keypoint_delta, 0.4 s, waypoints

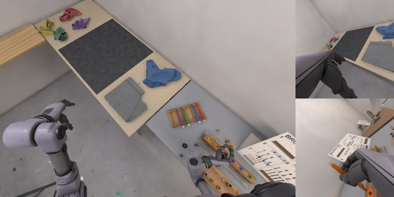R 455 738 4, 58 0 81, 81 -3 -58, 7, tips 15 36 124, 22 59 125, 5 58 125, -11 38 58, -28 40 51. L -368 563 142, 0 100 0, 23 0 -97, 96, tips 15 12 123, 26 -105 124, 5 -106 125, -16 -106 122, -40 -102 103. Base. Head -14 68. Camera 1685, 0 93 38, 100 0 0

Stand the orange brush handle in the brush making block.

R500511500505500496493501505t502518493i499490496m500492496r500500500l500500500 L500500500501500499501500499
